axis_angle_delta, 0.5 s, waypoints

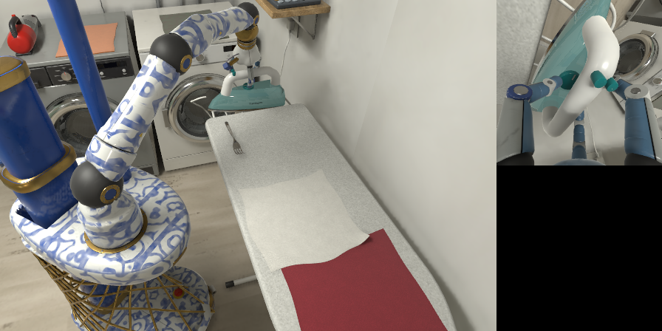R 93 655 973, -15 28 -95, -68 67 30, 61, tips 0 -38 147, 34 19 147, -34 19 147. Camera 620 -313 1578, -34 64 -69, 88 48 0

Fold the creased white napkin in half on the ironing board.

position: 0.7 -1.0 3.4; rotation: -0.96 0.00 0.29 0.1; gripper: 4.9; thumb: 0.0 0.6 0.0; index: -0.5 -0.2 0.0; middle: 0.6 -0.3 0.0
